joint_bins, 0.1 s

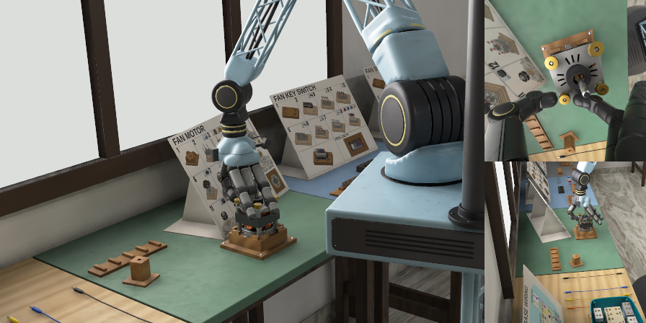R joints 48 40 27 119 -37 29 -138, 567 -245 919, 0 0 -100, -81 58 0, 25, tips 0 -25 158, 30 122 159, 0 23 160, -30 122 159. Torso joints 581. Base. Camera -184 1257 1524, 42 -86 -29, -90 -42 -6

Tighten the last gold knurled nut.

128 128 128 128 128 128 128 26 128 128 128 128 128 128 128 128 128 128 128 128 128 128 128 128
